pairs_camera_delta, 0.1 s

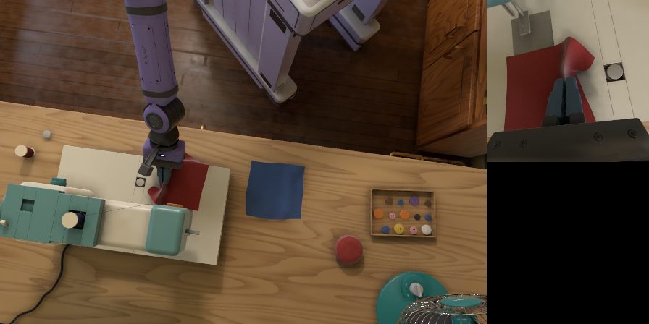R -203 36 1052, -11 78 61, -99 -15 1, 2. Camera 1149, 1 -12 -99

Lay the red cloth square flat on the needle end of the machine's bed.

position x=+6 y=+2 z=+9 grip=+2
